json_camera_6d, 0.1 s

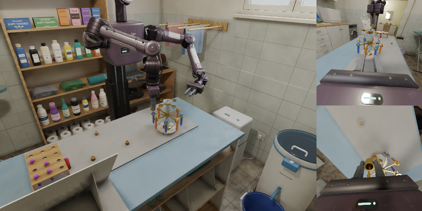R -29 0 984, -1 87 50, -20 -49 85, 29. L 196 -73 1243, -60 52 -61, -80 -30 52, 25. Base. Camera 1521, 1 -87 -49
{"right": {"position": [-0.029, 0.000, 0.984], "rotation": [-0.980, 0.091, -0.178, -0.200, -0.487, 0.850], "gripper": 0.029}, "left": {"position": [0.196, -0.073, 1.243], "rotation": [-0.089, -0.795, -0.600, -0.797, -0.304, 0.521], "gripper": 0.025}, "base": [0.000, 0.000, 0.000]}

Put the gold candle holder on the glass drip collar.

{"right": {"position": [0.006, -0.047, 0.999], "rotation": [-0.852, 0.250, -0.459, -0.523, -0.428, 0.737], "gripper": 0.019}, "left": {"position": [0.196, -0.073, 1.243], "rotation": [-0.090, -0.795, -0.601, -0.798, -0.304, 0.521], "gripper": 0.025}, "base": [0.000, 0.000, 0.000]}
